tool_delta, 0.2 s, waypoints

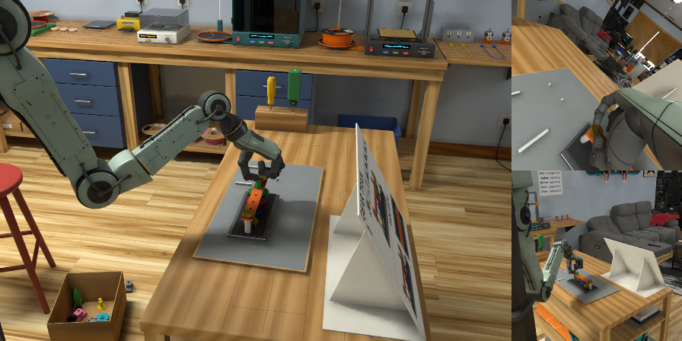R 25 668 1204, 1 100 -1, 100 -1 8, 7, tips 16 38 129, 31 73 130, 8 54 84, -13 51 74. Base. Camera 740, 1 47 88, 100 -1 0

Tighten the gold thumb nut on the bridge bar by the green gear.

R501500499501501500493t503501499i498499499m500500500r500500499 B500500500
